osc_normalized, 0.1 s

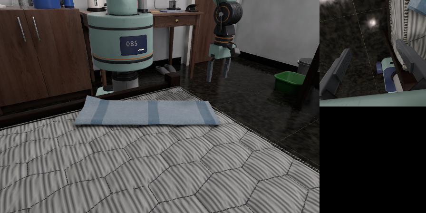R 564 175 630, 0 0 -100, 1 -100 0, 80. Camera 1078 -413 914, -74 46 -50, 52 86 2

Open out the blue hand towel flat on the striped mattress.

[0.032, -0.073, -0.017, 0.000, 0.000, 0.067, -0.37]
